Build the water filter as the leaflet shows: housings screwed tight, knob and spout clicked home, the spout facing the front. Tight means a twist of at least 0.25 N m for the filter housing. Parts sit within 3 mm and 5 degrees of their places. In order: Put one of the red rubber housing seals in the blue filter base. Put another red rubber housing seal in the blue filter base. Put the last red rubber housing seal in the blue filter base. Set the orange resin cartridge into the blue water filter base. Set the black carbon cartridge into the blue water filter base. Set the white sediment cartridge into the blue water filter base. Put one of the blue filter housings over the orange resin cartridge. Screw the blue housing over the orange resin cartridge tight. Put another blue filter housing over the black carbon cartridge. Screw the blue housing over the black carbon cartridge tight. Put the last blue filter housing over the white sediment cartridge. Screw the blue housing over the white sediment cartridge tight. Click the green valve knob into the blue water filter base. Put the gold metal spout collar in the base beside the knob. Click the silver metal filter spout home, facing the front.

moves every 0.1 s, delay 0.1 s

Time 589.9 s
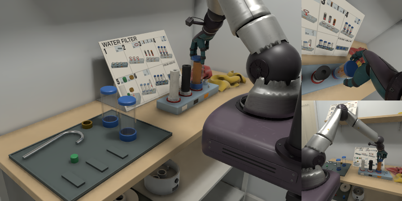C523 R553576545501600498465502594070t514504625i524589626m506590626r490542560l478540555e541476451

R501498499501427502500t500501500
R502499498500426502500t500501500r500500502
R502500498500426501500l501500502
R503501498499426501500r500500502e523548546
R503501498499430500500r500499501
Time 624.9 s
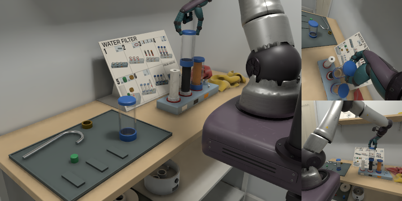C523 R539546529500600500400500500050t514515625i524580625m505579625r489542556l478542551e558469448

R501544499500478500500
R501546499500477500500
R501546499500477500500e495525530
R500546499500478500500
R500541499500483500500
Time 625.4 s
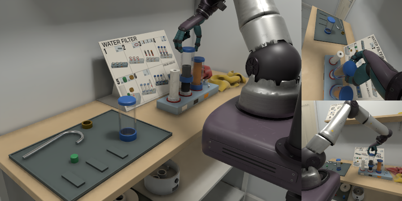C523 R539563529500600500404500471050t514515625i524580625m505579625r489542556l478542551e557477458

R500533499
R500521499500501500500
R499510499500514500500
R499504499501534500500
R500501499501553500500e496474469
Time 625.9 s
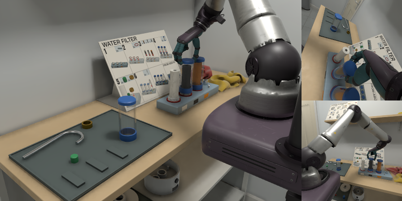C523 R539574529501600500405500467050t514515624i524580625m506579625r489542556l478542551e556482464

R500501499501567501500
R500501499500574501500
R500501499500576501500
R500501499500576501500e480475450
R500501499501572500500
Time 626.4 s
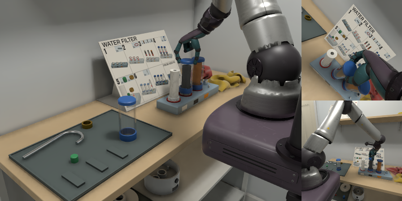C523 R539574529501600500414501552050t514514625i524579625m506579625r489542556l478542551e554471450

R500501499501568500500
R500502499501563500500
R500503499501558500500e430517468
R500503500501555500500
R500501500502545500500t505537489m501483495
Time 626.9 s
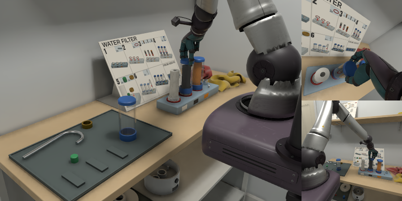C523 R539574529500600499484501599050t513514624i524579625m505579625r489542556l478542551e540468434

R499500500502530499500
hold
hold
hold
hold
